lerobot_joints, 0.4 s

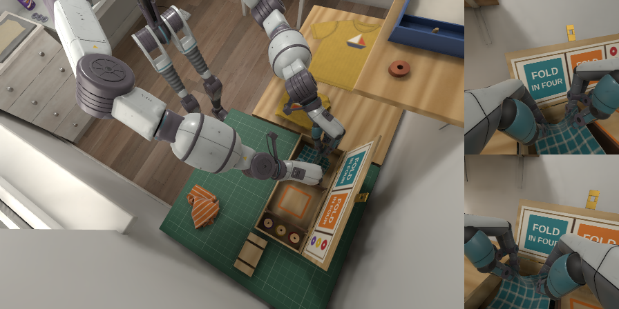R joints 103 15 -133 56 34 10 105, 929 27 878, 3 48 -88, 91 35 22, 0, tips 20 46 154, 25 65 155, 8 56 79. L joints 53 20 -38 81 7 -52 65, 905 100 876, 34 -32 -89, -91 -34 -23, 0, tips 21 -49 154, 25 -67 155, 9 -56 79. Torso joints 525. Base. Camera 990 -231 1666, -36 9 -93, 63 76 -17
{"right_j1.pos": 103.4, "right_j2.pos": 15.2, "right_j3.pos": -132.6, "right_j4.pos": 56.3, "right_j5.pos": 33.7, "right_j6.pos": 10.2, "right_j7.pos": 105.1, "right_grip.pos": 0, "right_thumb_x.pos": 20.5, "right_thumb_y.pos": 46.3, "right_thumb_z.pos": 154.4, "right_index_x.pos": 24.8, "right_index_y.pos": 65.5, "right_index_z.pos": 155.3, "right_middle_x.pos": 8.4, "right_middle_y.pos": 56.2, "right_middle_z.pos": 79.0, "left_j1.pos": 52.7, "left_j2.pos": 20.5, "left_j3.pos": -37.6, "left_j4.pos": 81.2, "left_j5.pos": 7.4, "left_j6.pos": -52.4, "left_j7.pos": 65.3, "left_grip.pos": 0, "left_thumb_x.pos": 20.6, "left_thumb_y.pos": -48.6, "left_thumb_z.pos": 153.6, "left_index_x.pos": 24.9, "left_index_y.pos": -66.8, "left_index_z.pos": 155.4, "left_middle_x.pos": 8.9, "left_middle_y.pos": -55.6, "left_middle_z.pos": 78.8, "t1.pos": 524.8, "forward.pos": 0.0, "left.pos": 0.0, "turn_left.pos": 0.0}

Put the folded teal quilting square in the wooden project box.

{"right_j1.pos": 94.9, "right_j2.pos": 14.3, "right_j3.pos": -123.2, "right_j4.pos": 48.1, "right_j5.pos": 31.6, "right_j6.pos": 10.9, "right_j7.pos": 97.1, "right_grip.pos": 0, "right_thumb_x.pos": 22.8, "right_thumb_y.pos": 64.5, "right_thumb_z.pos": 148.4, "right_index_x.pos": 28.0, "right_index_y.pos": 49.1, "right_index_z.pos": 149.8, "right_middle_x.pos": 8.4, "right_middle_y.pos": 56.3, "right_middle_z.pos": 79.0, "left_j1.pos": 51.6, "left_j2.pos": 19.1, "left_j3.pos": -38.1, "left_j4.pos": 75.3, "left_j5.pos": 0.6, "left_j6.pos": -43.5, "left_j7.pos": 68.0, "left_grip.pos": 0, "left_thumb_x.pos": 22.9, "left_thumb_y.pos": -65.4, "left_thumb_z.pos": 147.7, "left_index_x.pos": 27.6, "left_index_y.pos": -50.6, "left_index_z.pos": 149.4, "left_middle_x.pos": 9.1, "left_middle_y.pos": -55.3, "left_middle_z.pos": 79.1, "t1.pos": 525.3, "forward.pos": -0.2, "left.pos": -0.1, "turn_left.pos": 0.0}
